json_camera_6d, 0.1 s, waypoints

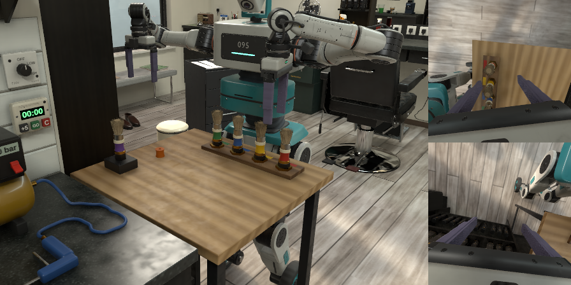R -296 -272 1653, 0 93 37, 80 23 -56, 128. L 173 -81 1147, 0 93 37, -46 33 -82, 102. Base. Camera 542, 0 -93 -37
{"right": {"position": [-0.296, -0.272, 1.653], "rotation": [0.606, -0.294, 0.740, 0.796, 0.227, -0.561], "gripper": 0.128}, "left": {"position": [0.173, -0.081, 1.147], "rotation": [0.885, 0.172, -0.432, -0.465, 0.331, -0.821], "gripper": 0.102}, "base": [0.000, 0.000, 0.000]}

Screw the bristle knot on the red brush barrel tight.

{"right": {"position": [-0.296, -0.271, 1.652], "rotation": [0.606, -0.294, 0.740, 0.796, 0.227, -0.562], "gripper": 0.128}, "left": {"position": [0.115, -0.082, 1.130], "rotation": [0.871, 0.185, -0.456, -0.492, 0.320, -0.810], "gripper": 0.128}, "base": [-0.001, 0.000, 0.000]}
